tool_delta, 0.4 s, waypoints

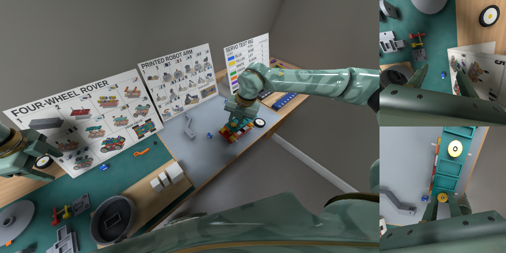R 191 419 348, -1 100 0, 88 0 -47, 25. L -432 390 151, 0 100 0, -27 0 96, 69. Base. Camera 535, 0 78 62, 100 0 0

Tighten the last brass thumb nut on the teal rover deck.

R501501500500501600490 L500500500 B500500500
